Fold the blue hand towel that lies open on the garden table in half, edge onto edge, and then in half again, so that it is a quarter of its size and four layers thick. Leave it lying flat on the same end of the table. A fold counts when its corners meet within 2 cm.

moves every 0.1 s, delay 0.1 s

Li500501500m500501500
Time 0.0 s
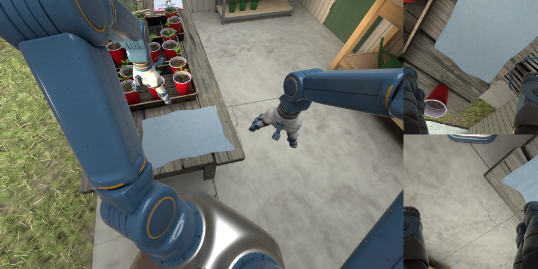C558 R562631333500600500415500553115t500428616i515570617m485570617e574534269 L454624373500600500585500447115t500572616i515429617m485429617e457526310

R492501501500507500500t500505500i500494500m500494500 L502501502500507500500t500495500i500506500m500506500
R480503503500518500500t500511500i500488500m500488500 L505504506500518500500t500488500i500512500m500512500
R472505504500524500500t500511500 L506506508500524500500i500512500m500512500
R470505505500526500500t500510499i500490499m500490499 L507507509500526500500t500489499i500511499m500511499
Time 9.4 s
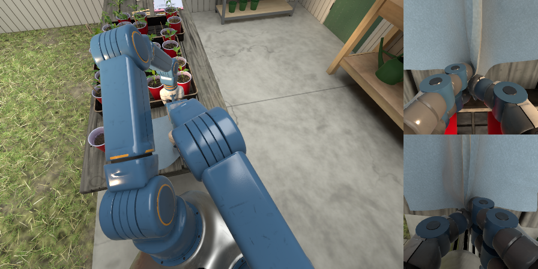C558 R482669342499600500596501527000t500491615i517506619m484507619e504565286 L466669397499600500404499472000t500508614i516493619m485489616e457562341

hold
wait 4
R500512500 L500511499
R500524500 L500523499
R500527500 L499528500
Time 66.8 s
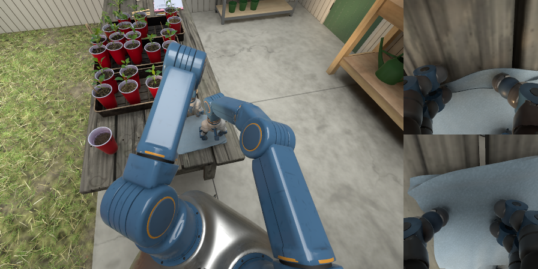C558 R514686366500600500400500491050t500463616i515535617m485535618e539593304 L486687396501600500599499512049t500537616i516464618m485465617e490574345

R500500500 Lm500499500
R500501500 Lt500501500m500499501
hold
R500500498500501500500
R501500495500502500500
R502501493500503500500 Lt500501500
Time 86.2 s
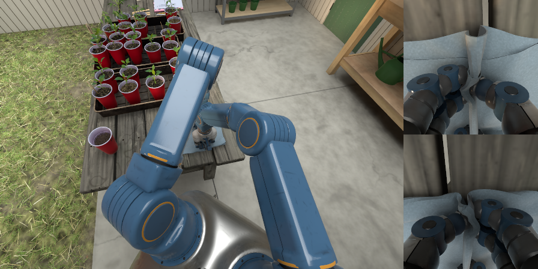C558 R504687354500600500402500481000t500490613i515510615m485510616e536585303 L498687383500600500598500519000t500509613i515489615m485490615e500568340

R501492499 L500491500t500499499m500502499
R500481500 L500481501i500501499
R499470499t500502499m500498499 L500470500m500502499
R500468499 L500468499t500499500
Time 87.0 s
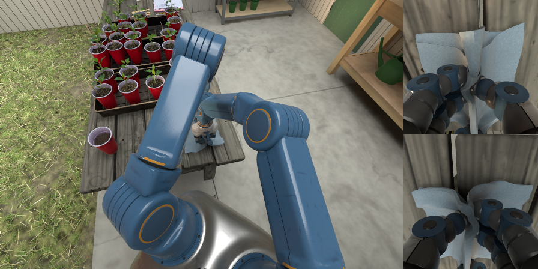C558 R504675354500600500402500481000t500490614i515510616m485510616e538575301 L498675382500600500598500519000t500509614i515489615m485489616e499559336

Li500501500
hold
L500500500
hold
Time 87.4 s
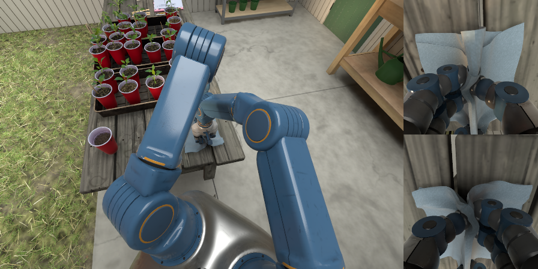C558 R504675354500600500402500481000t500490614i515510616m485510616e538575301 L498675383500600500598500519000t500509614i515489616m485489616e499559336

hold
R508485501 L508485502
R518470502 L517470504
R527462503501500500500 L527463505
R533463503 L533463506
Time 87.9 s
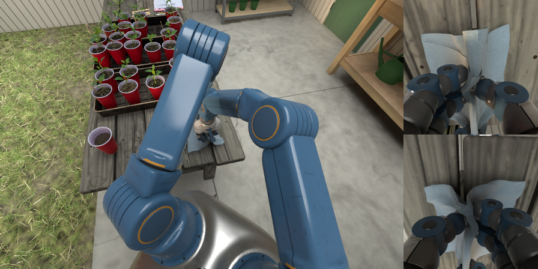C558 R508668354500600500402500481000t500490614i515510616m484510616e541570299 L502668383500600500598500519000t500509614i515489616m484489616e502555333

R537468505 L536467508
R538473506 L538472508
R533480506 L534480507
R526486504 L527486505
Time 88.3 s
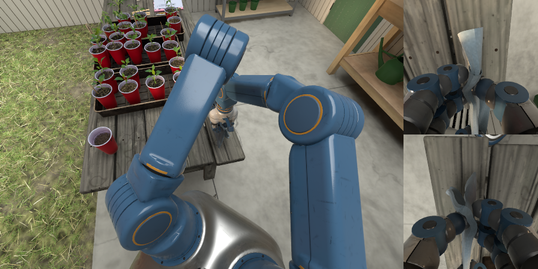C558 R523654357500600501402500481000t500490614i515510616m484510616e552561296 L518654387500600500598500519000t500509614i515489616m484489616e508551327

R515493502 L514493503
L504498501
hold
hold
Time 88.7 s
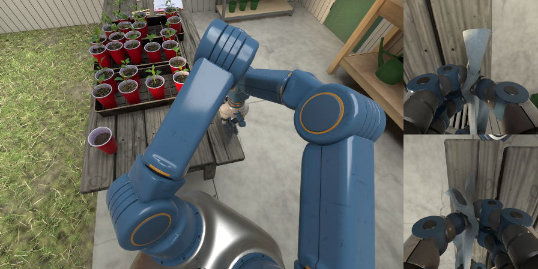C558 R531650359500600500402500481000t500490614i515510616m484510616e556560295 L525650388500600500598500519000t500509614i515489616m484489616e512553325

hold
hold
hold
hold
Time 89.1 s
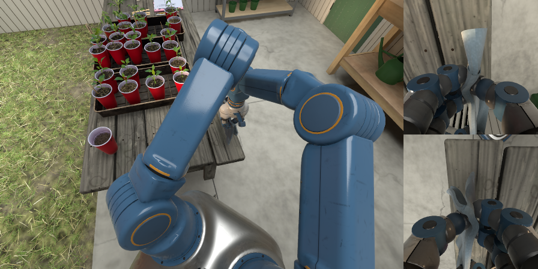C558 R531650359500600500402500481000t500490614i515510616m484510616e556560295 L525650388500600500598500519000t500509614i515489616m484489616e512553325

hold
hold
hold
hold
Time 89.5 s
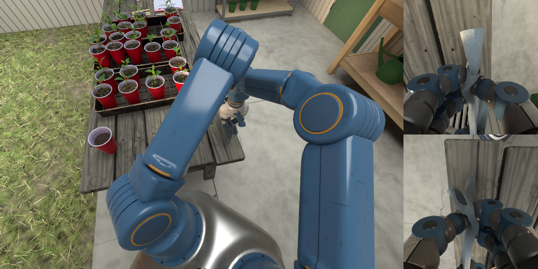C558 R531650359500600500402501481000t500490614i515510616m484510616e556560295 L525650388500600500598500519000t500509614i515489616m484489616e512553325

hold
hold
hold
hold
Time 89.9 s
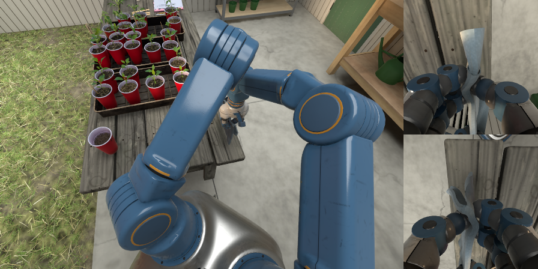C558 R531650359500600500402501481000t500490614i515510616m484510616e556560295 L525650388500600500598500519000t500509614i515489616m484489616e512553325

hold
hold
hold
hold
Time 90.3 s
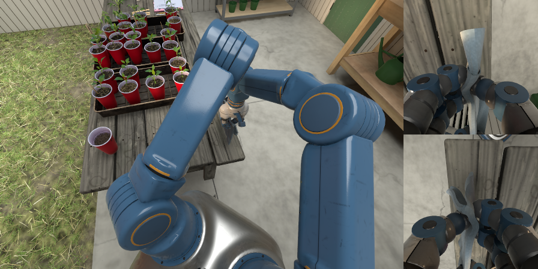C558 R531650359500600500402501481000t500490614i515510616m484510616e556560295 L525650388500600500598500519000t500509614i515489616m484489616e512553325

R486507497501500495500 L486507498501500495500
R472516494502500490500 L471516495502500490500
R463523493502500488500 L463523494502500488500
R463528493502500488500 L464528494502500488500
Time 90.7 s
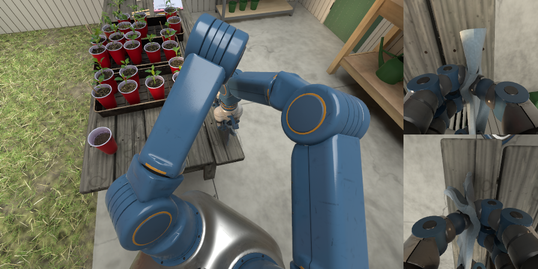C558 R525654357508600502402508481000t500490614i515510616m484510616e548560296 L519654387507600501598493519000t500509614i515489616m484489616e505550328

R466532493502500488500 L466531494503500488500
R466534494503500487500 L466532494503500487500
R465534493503500487500 L465533494502500487500
R466533493502500488500 L466532494502500488500
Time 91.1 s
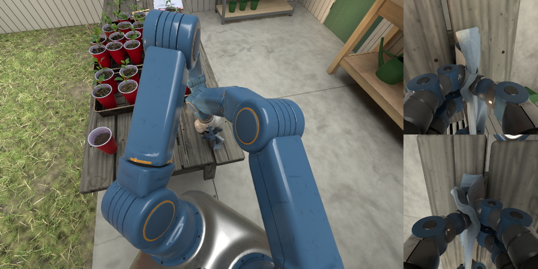C558 R509667355526596505405526481000t500490614i515510616m484510616e528570298 L504668384526597505595474518000t500509614i515489616m484489616e483552336

R471529494502500490500 L471527495502500489500
R474523495502500491500 L475522496502500490500
R478517495502500492500 L479517496502500492500
R483512496502500494500 L484512497502499494500
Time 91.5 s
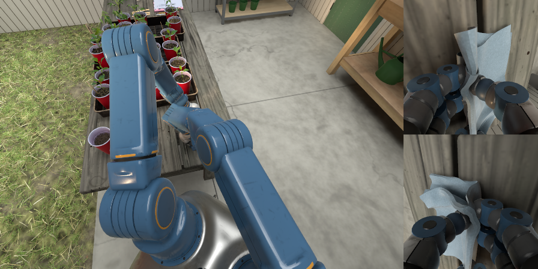C558 R497680352541591508411542483000t500490614i515510616m484510616e511587296 L491680381541591507589458517000t500509614i515489616m484489616e460562342

R491506498501500497500t500497500i500503500m501503500 L491505499t500504500i500497500m501497500
Rt500488502i500511502m501511501 L497501500500500499500t500513502i500490501m501489501
Rt500483502i500517502m501517502 Lt500515502i500487501m501487501
Rt500484501m501515501 Lt500516502i500486502m500486502
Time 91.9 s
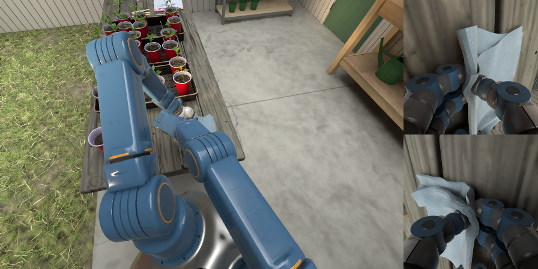C558 R492683351546588509413547483002t500488614i515512616m484512616e506594294 L487683381546588509587453517002t500512614i515487616m484487616e452566342

Ri500511501m500511501 Lt500512501m500489501
Rt500494500
hold
Li500498500
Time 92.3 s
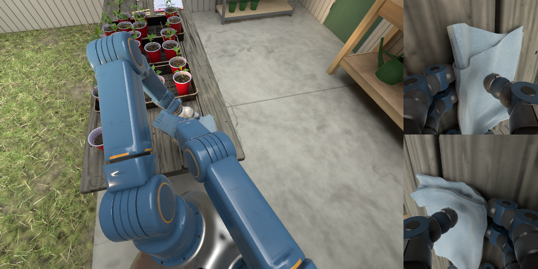C558 R492683351546588509413547483030t500473616i515526618m485526617e506594294 L487683381546588509587453517030t500527616i515474618m485474617e452566342

hold
hold
hold
R492485498t500495500i500505500m500505500 L492485498t500505500i500495500m500495500
R485470496500500501500t500492500i500508500m500508500 L485469498t500508500i500492500m500492500
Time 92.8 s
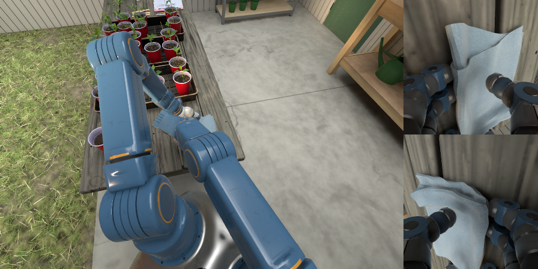C558 R492683351546588509413547483033t500471616i515527618m485527618e506594293 L486683380546588509587453517034t500529616i515472618m485472617e452566342

R486458491499500504500t500492500 L485458501499500504500
R493455486498500508500 L489456506498500509500
R500459486498500513500 L496460509497501513500
R504467487497500516500 L498467509497501516500
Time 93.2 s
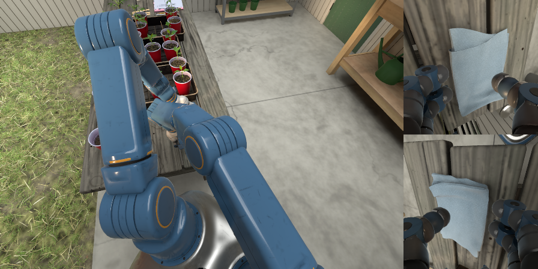C558 R487665347538592508409538482048t500464616i515534618m485534618e507577292 L480665382538592508591462518048t500536616i515465618m485465617e457552336

R507474488496500517500 L500474509497500518500
R511479488496500518500 L503478510496500518500
R514482488496501518500 L506482511496500518500
R515485489497501516500 L506486511497500517500
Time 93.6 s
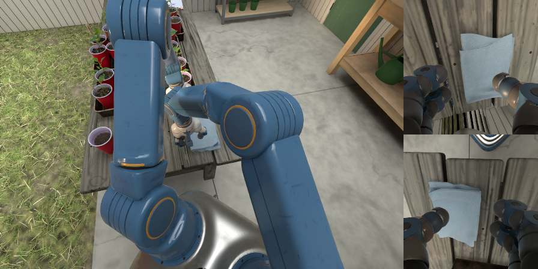C558 R491654341512599503403512481049t500463616i515535618m485535618e524558292 L481654386513599502597487519050t500537616i515465618m485465617e475544332

R509492493498500510500 L504492507499500511500
hold
R499500500
hold
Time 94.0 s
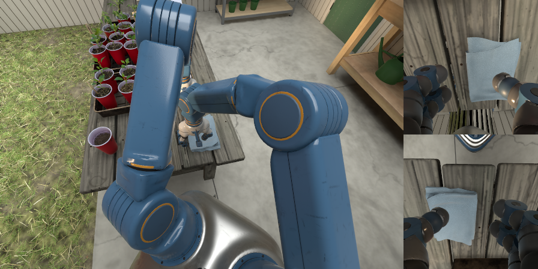C558 R494651339500600500402500481049t500463616i515535618m485535618e537552291 L482651389500600500598500519050t500537616i515465618m485465617e486545331

R502500500500503500500t500503500i500496500m500496500
R508501504499515500500t500505500i500494500m500494500
R514503509498529499500
R518506511498535498500t500505500i500495500m500494500
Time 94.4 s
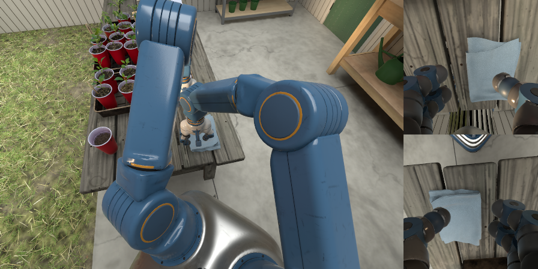C558 R497651341500600499400500497044t500466616i515532618m485532618e537553291 L482651389500600500598500519050t500537616i515465618m485465617e486545331

R519509511498536498500t500501500i500499500m500499500
R519512511498536499500t500503499i500497499m500497499
R518514511498535498500t500502500i500498500
R518516511498535497500i500498499m500497499
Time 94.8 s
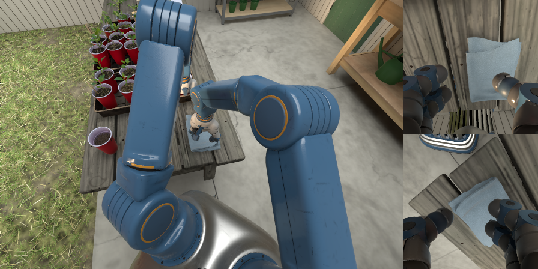C558 R505656346501600495414503551037t500469616i515529618m485529617e536556293 L482651389500600500598500519050t500537616i515465618m485465617e486545331

R518519511498536497500t500503499i500496499m500496499
R518525511498535497500t500505499i500495499m500495499
R518530510499533497500t500501500i500499500m500501500
R515529509499529497500i500502501m500502501
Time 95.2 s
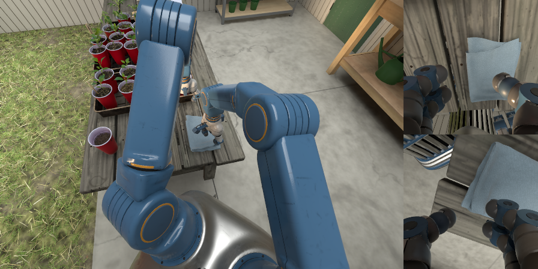C558 R513666351502600491453509588030t500472615i515525617m485525617e534564297 L482651389500600500598500519050t500537616i515465618m485465617e486545331

R511523507500522497500
R506513503500512498500
R502504500500504500500i500501500
hold
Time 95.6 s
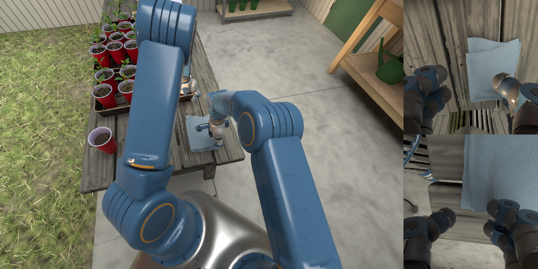C558 R517674353503599489479511597033t500472615i515527618m485527617e533573300 L482651389500600500598500519050t500537616i515465618m485465617e486545331

R500499500
R499501500t500501501i500498500m500498500
R496508499499499500500t500501499i500498499m500498499
R494516498497499499500t500501500i500498500m500498500
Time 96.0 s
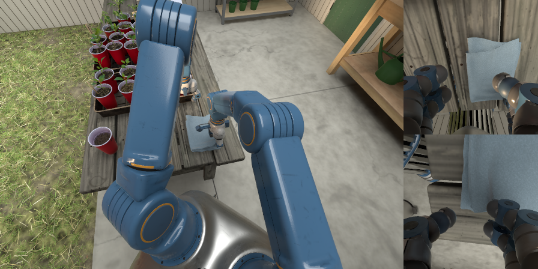C558 R517675353502599489479511597033t500472616i515527617m485527618e534574300 L482651389500600500598500519050t500537616i515465618m485465617e486545331

R496518498t500502499m500498499
R498516499t500501500m500499500
R500513499t500501500i500499500m500499500
R500510499i500499500m500500501
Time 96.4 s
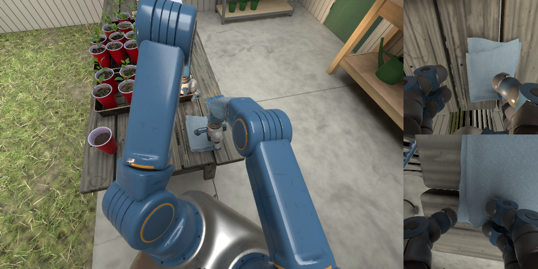C558 R515682353503599487478514597030t500473615i515526617m485525617e532581301 L482651389500600500598500519050t500537616i515465618m485465617e486545331

Rt500500501i500501500
Ri500501500m500501500
hold
R500500500
Rt500503500i500497500m500497500
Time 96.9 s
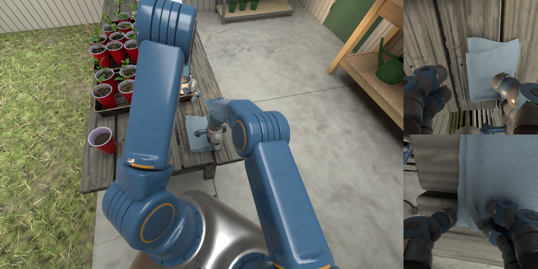C558 R515684353503599487478514597030t500473616i515526617m485525617e532583302 L482651389500600500598500519050t500537616i515465618m485465617e486545331

R499500501t500506500i500495500m500495500
R499499502
R499499503t500506500i500495500m500495500
R499499503t500506500i500495500m500495500
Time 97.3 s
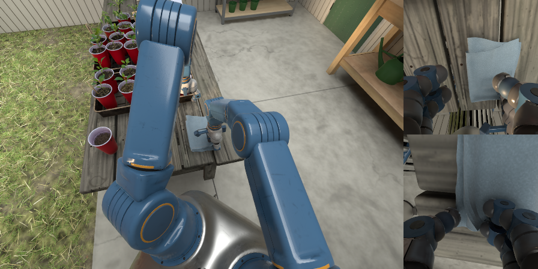C558 R515684353503599487478513597022t500478616i515522617m485522617e532583302 L482651389500600500598500519050t500537616i515465618m485465617e486545331

R499500502t500506500i500495500m500495500
R499500502t500506500i500495500m500495500
R500499503i500494500m500494500
R500499503i500494500m500494501
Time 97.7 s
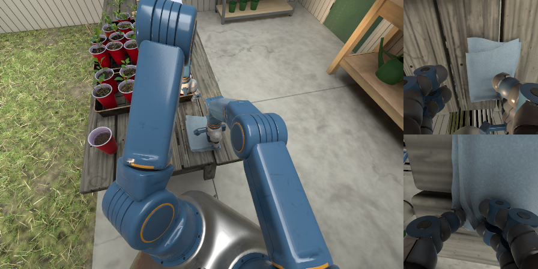C558 R515684355503599487478514597011t500484616i515518618m485517618e531585302 L482651389500600500598500519050t500537616i515465618m485465617e486545331

R499500503t500504498i500497499m500497499
R499500502t500510495i500493496m500493496
Rt500512493i500492495m500491494
Rt500508496i500495497m500495497
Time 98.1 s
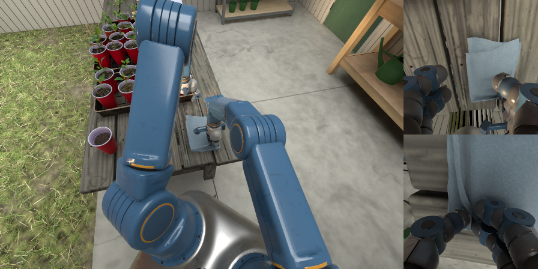C558 R514684356503599487478514597000t500490614i515512616m485512616e531586302 L482651389500600500598500519050t500537616i515465618m485465617e486545331

R500499500t500502499i500498499m500498499
Rt500499501i500501501m500501500
hold
Rt500498501i500502501m500501501
Rt500498501m500501501
Rt500497501i500502501m500502501
hold
Rt500498501
Rt500500501
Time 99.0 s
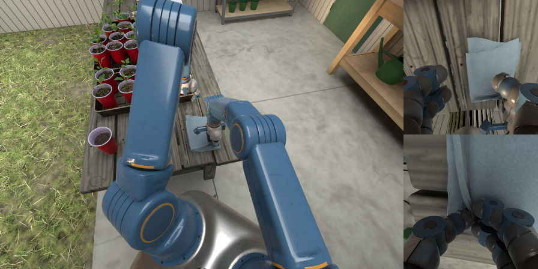C558 R514684356503599487478513597000t500490614i515512616m485512616e531586302 L482651389500600500598500519050t500537616i515465618m485465617e486545331

Rt500501500m500499500
R500498500t500503499i500498499m500498499
R500497500t500503498m500497499
R500495498
R500494497t500502499
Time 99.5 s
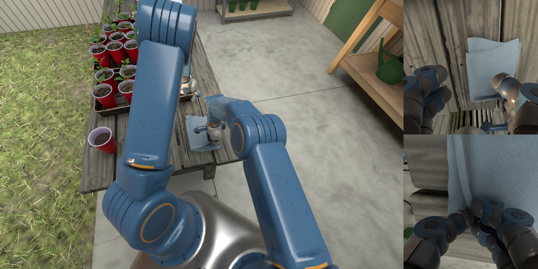C558 R515683356503599487478514597000t500492614i515511616m485510616e531586302 L482651389500600500598500519050t500537616i515465618m485465617e486545331

R501495496
R502498495
R502499495
R501499495i500499500
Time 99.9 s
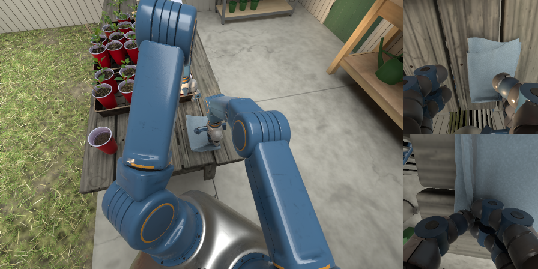C558 R515682354503599487478513597000t500493613i515510616m485510616e532582302 L482651389500600500598500519050t500537616i515465618m485465617e486545331

hold
hold
R500500498
R500501496
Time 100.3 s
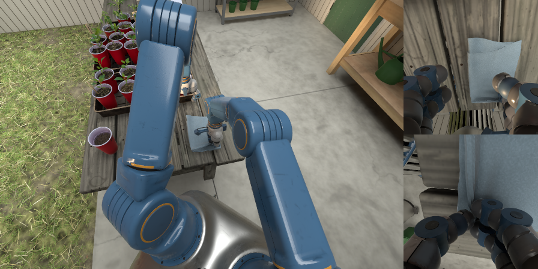C558 R515682353503599487478513597000t500493613i515510616m485510616e532581301 L482651389500600500598500519050t500537616i515465618m485465617e486545331

R500502496
R500503496
hold
hold
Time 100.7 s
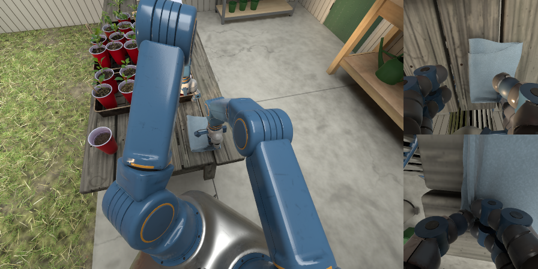C558 R515683351503599487478513597000t500493613i515510616m485510616e532580301 L482651389500600500598500519050t500537616i515465618m485465617e486545331

hold
R501500497t500499500i500501500m501500500
R501500494t500492502i500507501m500506501
R501499493t500487502i500513502m500513502
R501497494t500493502i500504501m500504501
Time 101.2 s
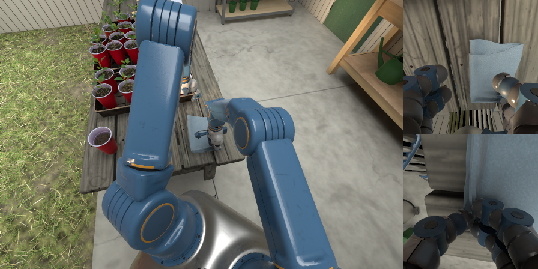C558 R516683350503599487478513597000t500490614i515512616m485511616e532579301 L482651389500600500598500519050t500537616i515465618m485465617e486545331

R501493495t500491501i500507501m500507501
R501488496t500495501i500502501m500503501
R501480496501500501500t500490500i500508500m500508500
R501470496503500501500t500487500i500512500m500512500
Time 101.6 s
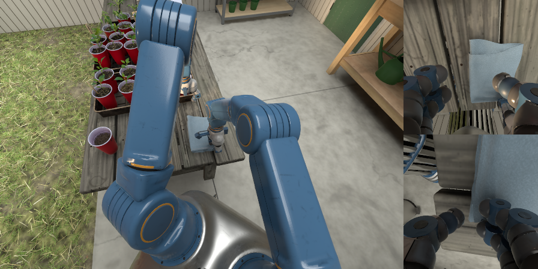C558 R516679348503599487478513597016t500480616i515519617m485519617e533575300 L482651389500600500598500519050t500537616i515465618m485465617e486545331

R500462495505500501500t500484500i500516500m500516500
R501457494506500501500
R501458493505500501500
R501463494504500501500
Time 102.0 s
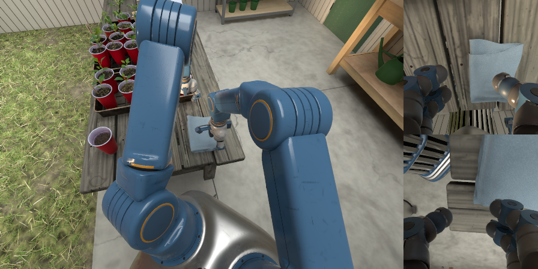C558 R517662346501600495478505597044t500466616i515532617m485532617e535559294 L482651389500600500598500519050t500537616i515465618m485465617e486545331

R501472496503500501500t500498500
R501482498502500501500
R500491499
hold
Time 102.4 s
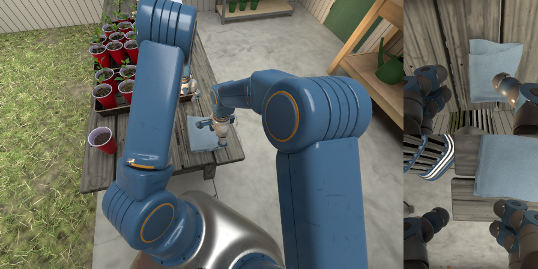C558 R517651344499600500478500598049t500463616i515535617m485535617e537548288 L482651389500600500598500519050t500537616i515465618m485465617e486545331

hold
hold
hold
hold
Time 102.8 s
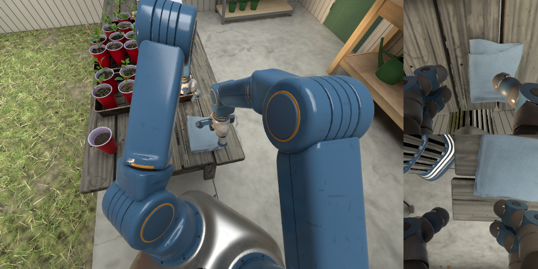C558 R517651344499600500478500598049t500463616i515535617m485535617e537547288 L482651389500600500598500519050t500537616i515465618m485465617e486545331

hold
hold
hold
hold
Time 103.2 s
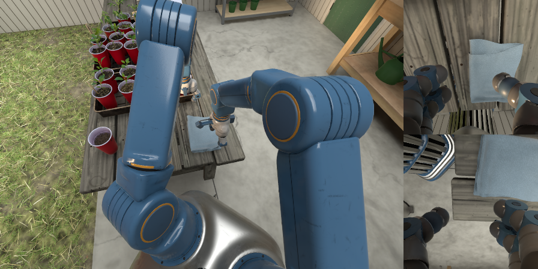C558 R517651344500600499478500598049t500463616i515535617m485535617e537547288 L482651389500600500598500519050t500537616i515465618m485465617e486545331

done
